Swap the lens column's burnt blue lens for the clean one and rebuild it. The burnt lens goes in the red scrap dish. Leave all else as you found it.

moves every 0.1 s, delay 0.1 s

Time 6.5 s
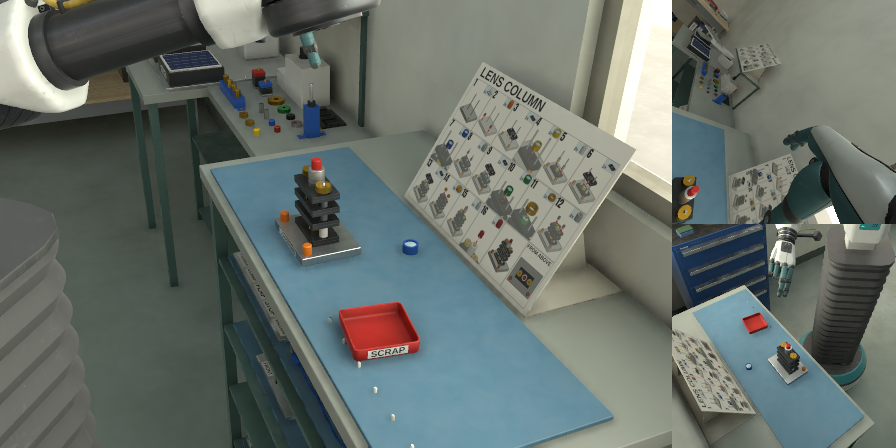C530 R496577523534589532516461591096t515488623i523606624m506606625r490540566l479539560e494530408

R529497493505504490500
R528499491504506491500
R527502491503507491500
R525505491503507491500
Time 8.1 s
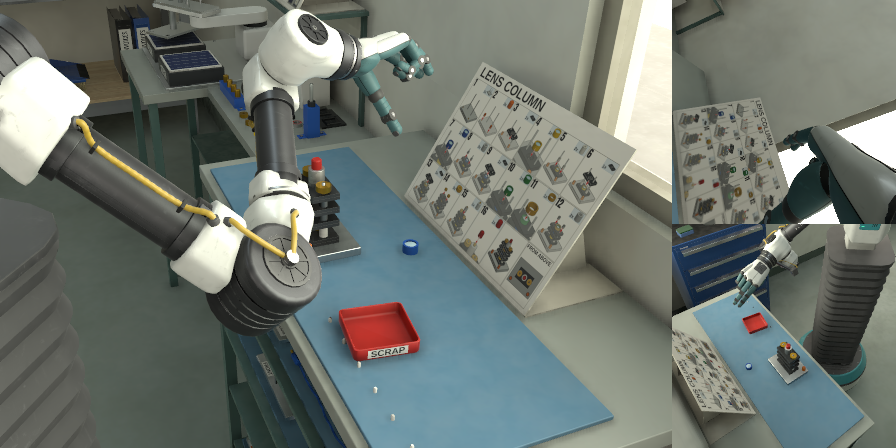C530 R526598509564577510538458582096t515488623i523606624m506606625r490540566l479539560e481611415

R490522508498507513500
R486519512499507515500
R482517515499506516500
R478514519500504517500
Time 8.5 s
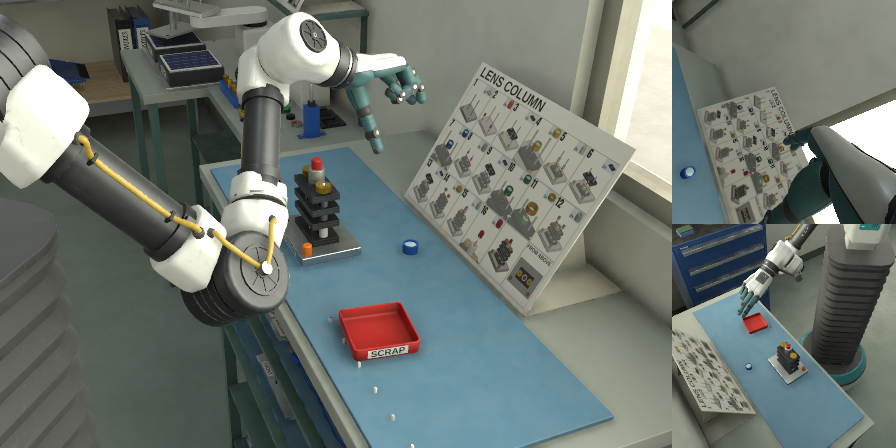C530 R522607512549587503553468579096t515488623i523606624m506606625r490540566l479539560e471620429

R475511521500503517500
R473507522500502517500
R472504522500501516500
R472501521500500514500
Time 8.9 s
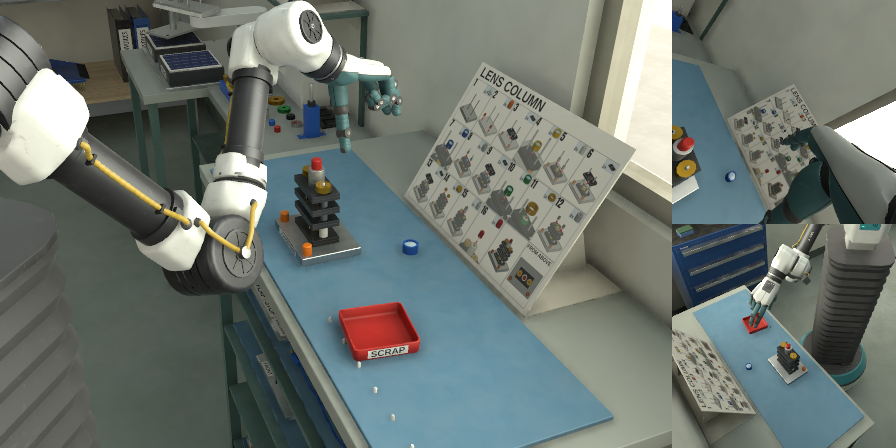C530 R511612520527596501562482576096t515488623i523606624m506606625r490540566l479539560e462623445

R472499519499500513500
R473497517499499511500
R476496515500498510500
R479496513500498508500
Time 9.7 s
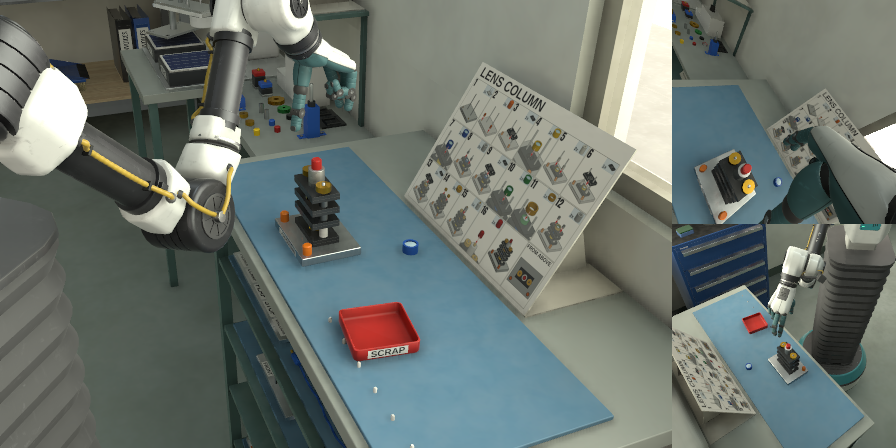C530 R494612532501600500562500578096t515488623i523606624m506606625r490540566l479539560e452620464

hold
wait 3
R498498499
R497496499
hold
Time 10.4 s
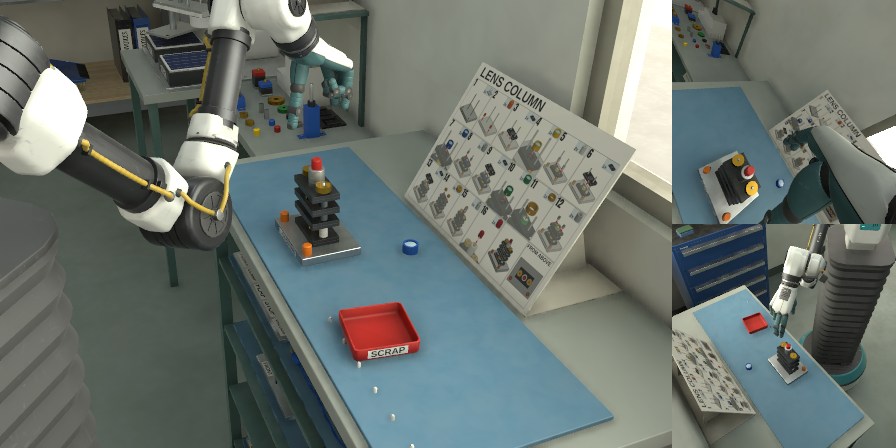C530 R493612533500600500562500578096t515488623i523606624m506606625r490540566l479539560e451619465

hold
R498498499
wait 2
R498502505500504500500t500509501i500487501m500491500
R498507512500510500500t500512501i500485501m500488500
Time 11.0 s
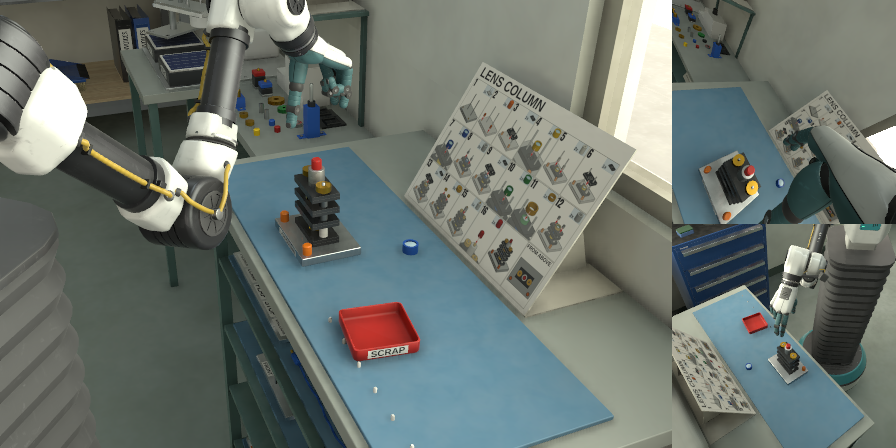C530 R492611533500600500562500578096t515488623i523606624m506606625r490540566l479539560e451619465

R497516516500515500500t500513501i501487500m500488500
R497523515500519500500t500512500i501489500m500488500
R498528510500521500500t500513500i500488500m500488500
R498529506500521500500t500512500i500488500m500488500
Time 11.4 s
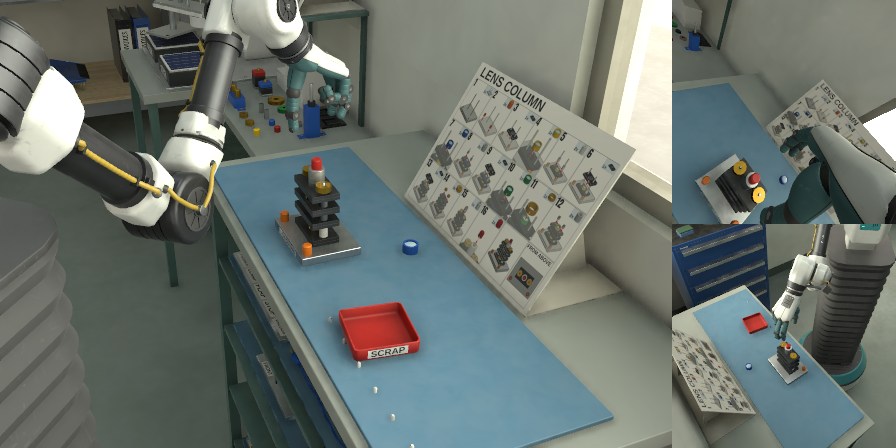C530 R492617538500600500575500566073t515502624i524588625m506592625r490540566l479539560e443620469

R499531503500520499500t500512500i500489500m500488500
R499532502500519499500t500511500i500495500m500489500
R498533501500513499500t500503500i500496500m500495500
R498531500500506500500t500502500i500498500m500496500
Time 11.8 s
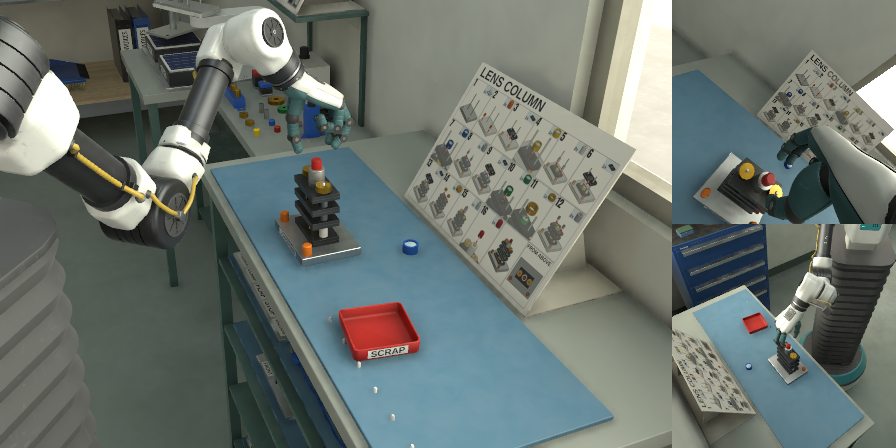C530 R492630540500600500591500542043t515517624i524575625m506576625r490540566l479539560e436622470

R498525499m500499500
R499515499t500506499i500497499m500496499r500500499l500500499
R499506499t500502500i500498500m500499500r500501500l501500500
R499501499t500507499i500496500m500496499r500500499l500500499
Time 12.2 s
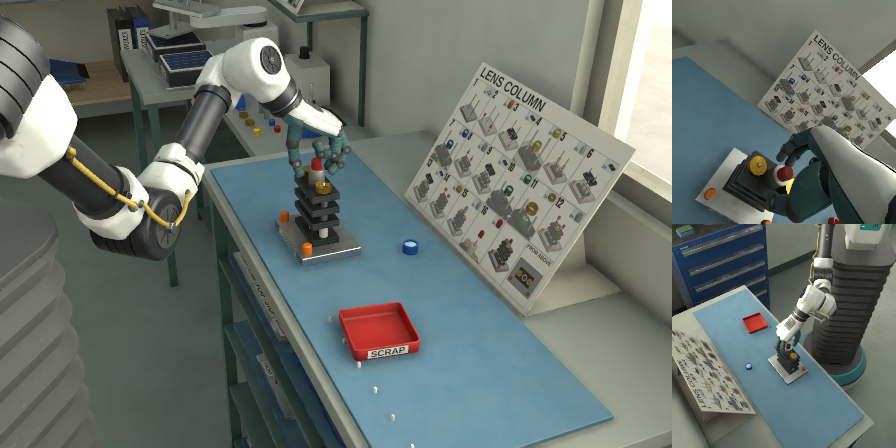C530 R492641541500600500593501537038t515520624i524572625m506573625r490540566l479539560e434625467

Rt500499500i500501500m501501500r500500501l500500501
Rt500504500i500495500m501496500
hold
Rm500496500
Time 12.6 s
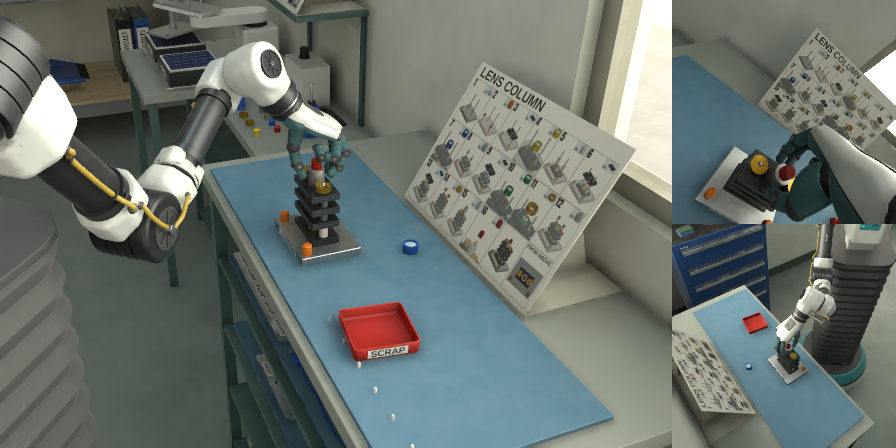C530 R492642540500600500593500537032t515523624i524570625m507571625r490540566l478539560e434625467

Rt500503500i500495500m500496500
Rt500503500i500495500m500496500
Rt500503500i499500500m500496500
Rt500502500i499498500m499500500
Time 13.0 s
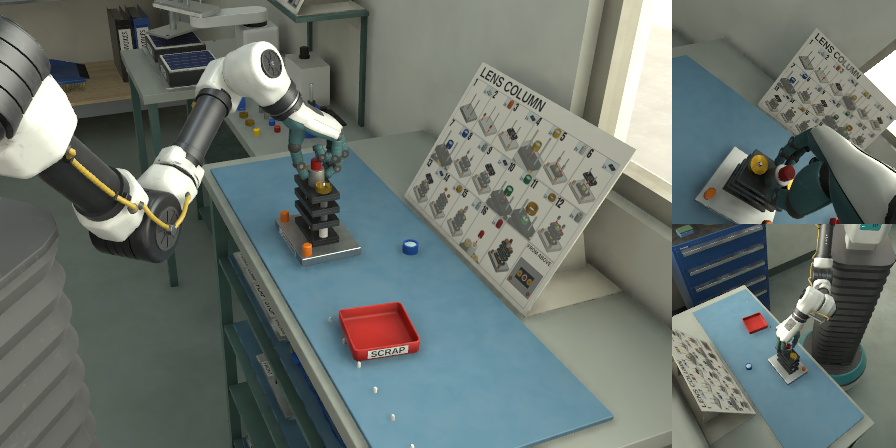C530 R492642540500600500593500537024t515527624i524565626m507566625r490540566l478539560e434625467

Rt500507499i499496499m499498499r500500498l501500498
Rt500509497i500494498m500496498r500500497l501500497
hold
Rt501510497i499493498m500494498r500500497l501500497
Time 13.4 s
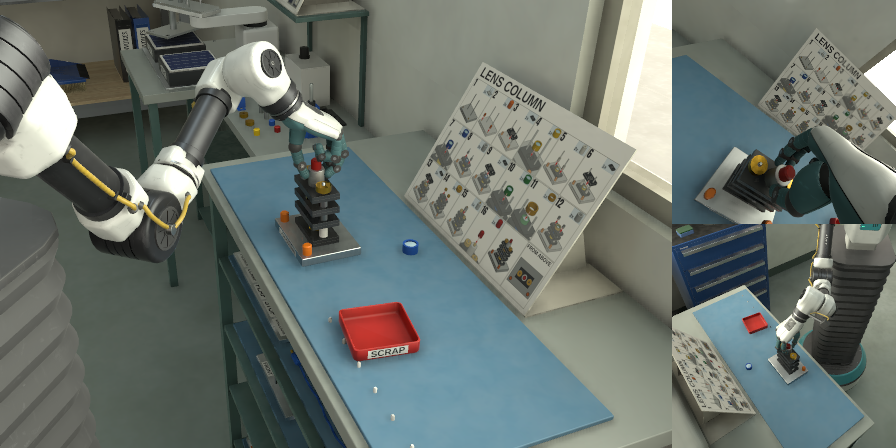C530 R492642540500600500593500537023t515528624i524565626m506566625r490540565l479539559e434625467

Rt501510498r500500497
R498497499l500500498
R498496499t501511498r500500497l500500498
R498494499l500500498
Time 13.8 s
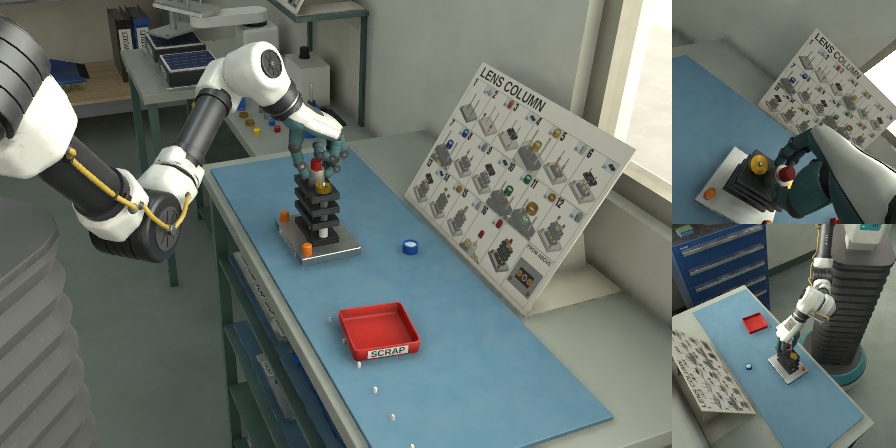C530 R492642540500600500593500537021t515528624i524564625m506565625r490540561l479539556e434625467

R499491500r500500497l500501498
R499487500
R499483499r500501498l500501498
R498482499
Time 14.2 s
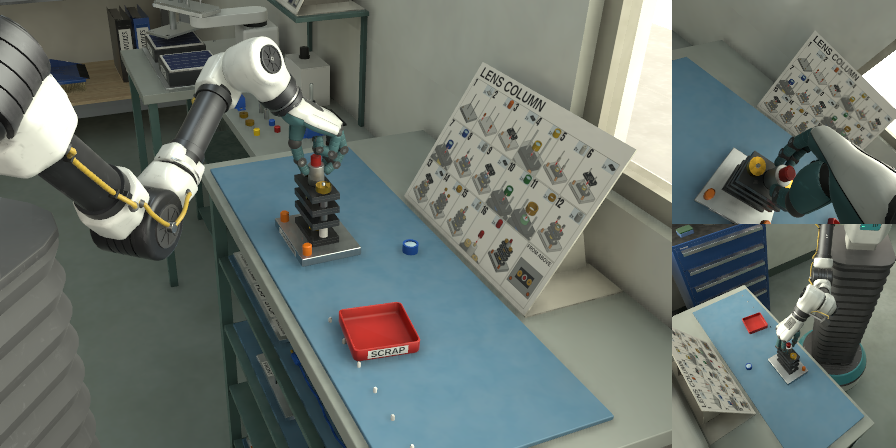C530 R492639541500600500593500537021t515528624i524564625m506565625r491540558l479540553e434624467

R499485499
R499491499r499501499l500501499
R499495499
hold
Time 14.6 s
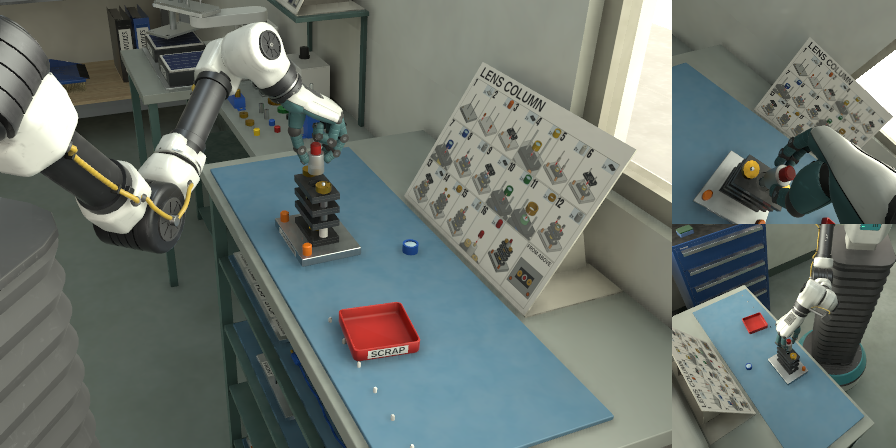C530 R492634540500600500593500537021t515528624i524564625m506565625r490541557l478541552e435623469

Rr500502499
hold
R499497500
R501495501
R505494502
R515498504
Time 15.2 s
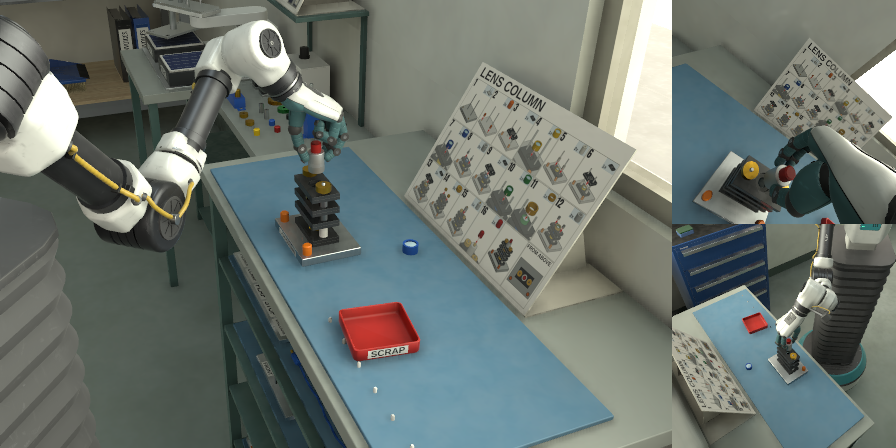C530 R492633541500600500593500537021t515528624i524564625m506565625r490543556l478542551e435622470

R526504507
R536512510
R539520512t501513496i499493498
R536527511t502514496i499492498m500494498
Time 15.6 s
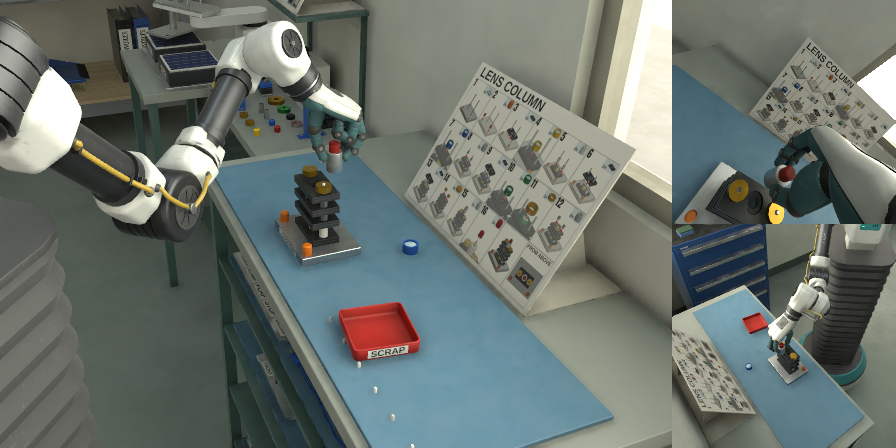C530 R502636543499600499593501537021t515528624i524564625m506565625r490543556l478542551e442619471

R531533509
R523538507m500493498
R516541505
R509540502
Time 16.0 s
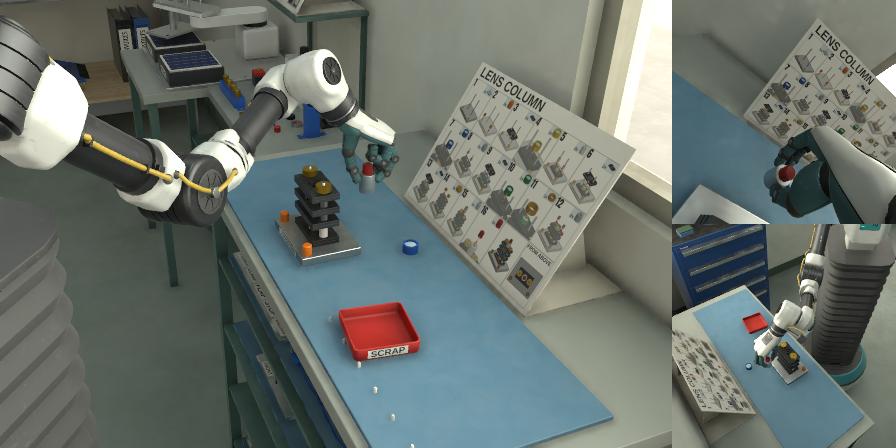C530 R515649548499600499593501537021t515528624i524564626m506565625r490543556l478542551e449614472

R504536501
R501528500
R499521500
R498514499
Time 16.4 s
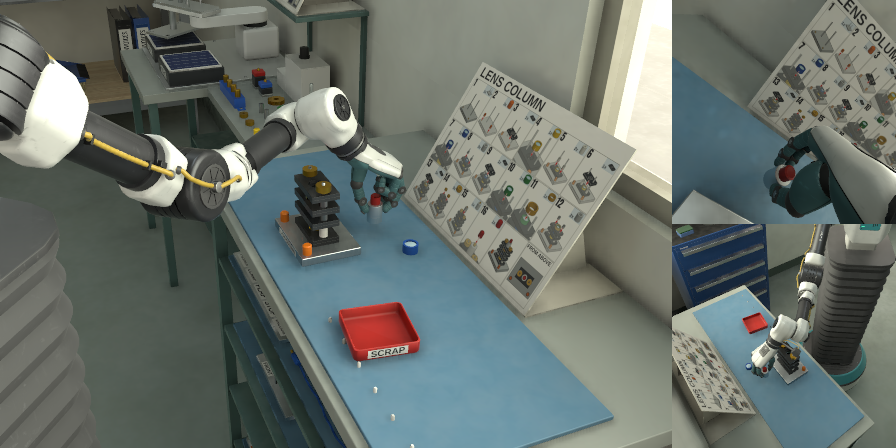C530 R518664549499600499593501537021t515528624i524564626m506565625r490543556l478542551e449613473

R498508500t501511497i499494498m500495498
Rt500504499i500498499m500498499
R499499499t500499500i500501500m500501500
Rt500497500i500503500m500503500
